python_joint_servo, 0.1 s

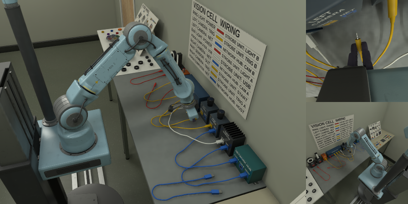R joints -14 46 -17 106 31 17 -25, 620 9 38, 29 -4 -96, -14 -99 0, 10. Torso joints 512. Base. Camera 164 -847 863, 22 76 -61, 96 -29 -1
arm.servo_j([-0.243, 0.801, -0.293, 1.852, 0.537, 0.298, -0.439])
arm.gripper.move(0.010)
torso.move(0.512)
base.move(0.000, 0.000, 0.000)

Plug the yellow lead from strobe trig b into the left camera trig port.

arm.servo_j([-0.256, 0.812, -0.276, 1.814, 0.504, 0.321, -0.466])
arm.gripper.move(0.000)
